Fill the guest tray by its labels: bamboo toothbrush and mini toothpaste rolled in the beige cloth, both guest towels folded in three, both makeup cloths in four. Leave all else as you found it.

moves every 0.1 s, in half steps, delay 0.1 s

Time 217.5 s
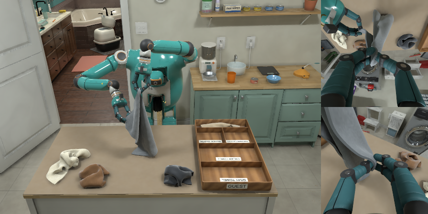C529 R439715600534557425415485450000t500493646i512506647m488503647e359692686 L466671600481595474595511470000t500506643i512494645m488493645e530637662

R494480504508484510500 L520502502500526496500
R496478504510484510500 L520500504500526496500
R496476502510482512500 L520498504500526496500
R496476502508482512500 L522500504500526494500
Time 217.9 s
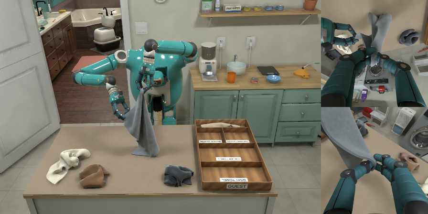C529 R438710600538565434423482438000t500493646i512506647m488503647e358684685 L470671601479595478587508451000t500506643i512494645m488493645e535638661

R496476502508484512500 L524500504500526494500
R496476504510484512500 L522500504500526496500
R496476504510482512500 L522500504500526496500
R498474502508482512500 L524500506500526496500
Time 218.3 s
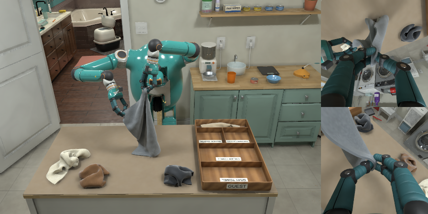C529 R437705601540573444434480428000t500493646i512506647m488503647e360678683 L475671602479596482576505435000t500506643i512494645m488493645e539639661

R500472502508482512500 L522500506500526496500
R500474504510482514500 L522502504500524494500
R500474504508484514500 L522500504498524494500
R502472502506484516500 L522500504496524494500
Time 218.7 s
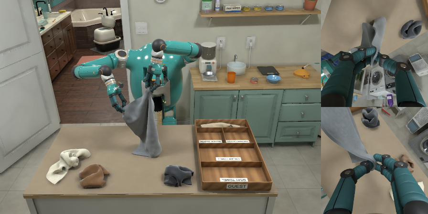C529 R437699602539580454446479418000t500493646i512506647m488503647e363673679 L480672603480597486562501422000t500506643i512494645m488493645e543639661

R506468502508482518500 L522500504496526494500
R508464504508482518500 L524500504498526492500
R510462504508482518500 L524500504498526492500
R510460502508480520500 L524500504496526494500
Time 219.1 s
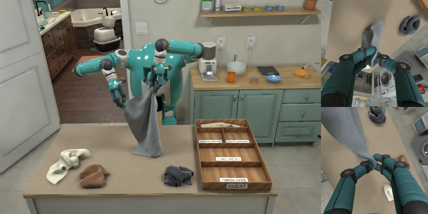C529 R439692603533587464461478411000t500493646i512506647m488503647e369667674 L485672604482598487545496411000t500506643i512494645m488493645e546639661

R512460502508480520500 L524500504496526494500
R514460504506480520500 L524502504496528492500
R514462504506480520500 L524502504496526492500
R512462504508482518500 L522502506498524494500
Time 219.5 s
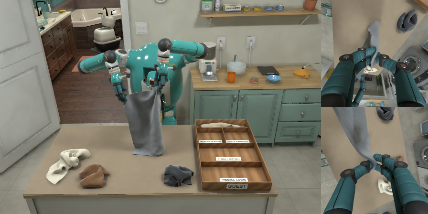C529 R441684604526592472477478405000t500493646i512506647m488503647e376662669 L490672604484598487528492404000t500506643i512494645m488493645e549639661

R514464502508484516500 L520500504498522494500
R514466502506484516500 L520500504496520494500
R510470502504486514500 L518500504498518494500
R508474502504488512500e530470494 L516500502498516496500
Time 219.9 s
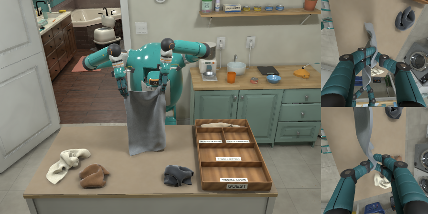C529 R444676605516597480493481402000t500493646i512506647m488503646e388653664 L495672606487598488510489401000t500506643i512494645m488493645e553640662

R506480502504490510500e524470496 L512500502498514496500
R506484502502494508500e518476498 L510502502498510496500
Re510488498
R502496500500498502500 L500498500500502500500
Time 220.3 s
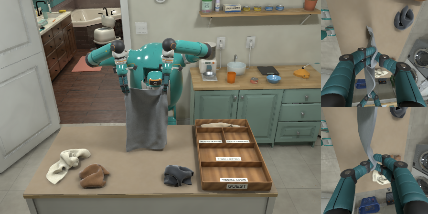C529 R445673605512598483499483401000t500493646i512506647m488503646e391649664 L497673606488599487502488401000t500506643i512494645m488493645e555640662

R500500500
hold
hold
hold
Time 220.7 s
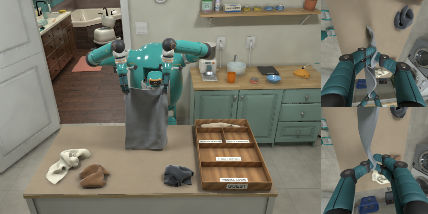C529 R445672605511598483500483401000t500493646i512506647m488503646e392648664 L497672606488599488502488401000t500506643i512494645m488493645e555640662

hold
hold
hold
hold
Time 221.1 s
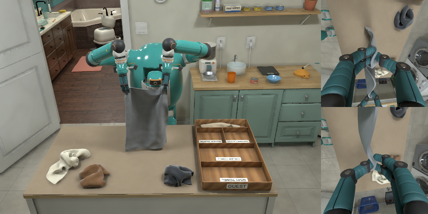C529 R445672605511598483500483401000t500493646i512506647m488503646e392648664 L497672606488599488502488401000t500506643i512494645m488493645e555640662

hold
hold
hold
hold
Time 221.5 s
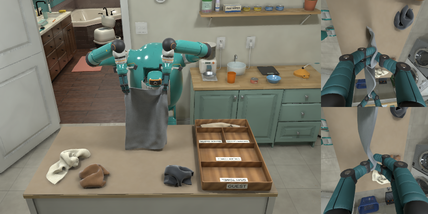C529 R445672605511598483500483401000t500493646i512506647m488503646e392648664 L497672606488599488502488401000t500506643i512494645m488493645e555640662

hold
hold
hold
hold
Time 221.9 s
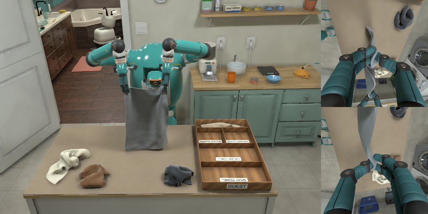C529 R445672605511598483500483401000t500493646i512506647m488503646e392648664 L497672606488599488502488401000t500506643i512494645m488493645e555640662

hold
hold
hold
hold
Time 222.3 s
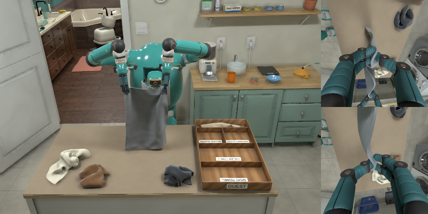C529 R445672605511598483500483401000t500493646i512506647m488503646e392648664 L497672606488599488502488401000t500506643i512494645m488493645e555640662

hold
hold
hold
hold
